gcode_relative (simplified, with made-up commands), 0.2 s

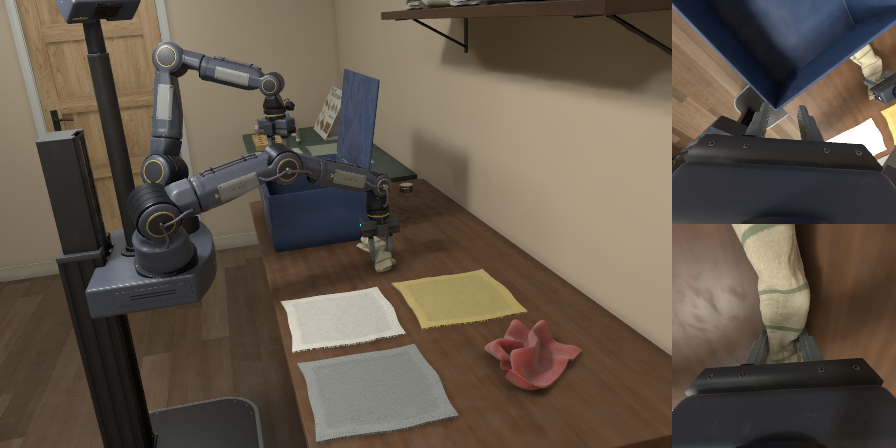R 663 -31 15, 1 -1 -100, 100 1 1, 40. L 416 191 302, 0 0 -100, 71 -70 0, 40. Base. Camera 247 -1635 711, 17 93 -33, 98 -20 -8

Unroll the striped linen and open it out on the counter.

T1 G91 G1 X-1.6 Y-0.9 Z9.5 A0.0 B0.0 C0.0 S35.8
